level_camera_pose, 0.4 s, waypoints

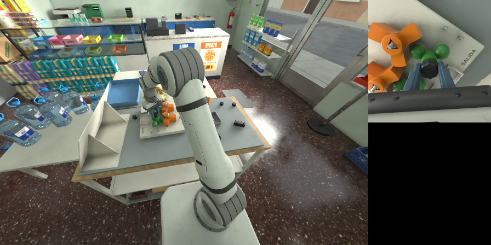R -183 550 561, 0 100 0, -69 0 -73, 31. Base. Camera 678, 0 74 67, 100 0 0
R454638390500600500431500427031 B500500500

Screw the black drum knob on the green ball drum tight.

R454637390501600500431501427046
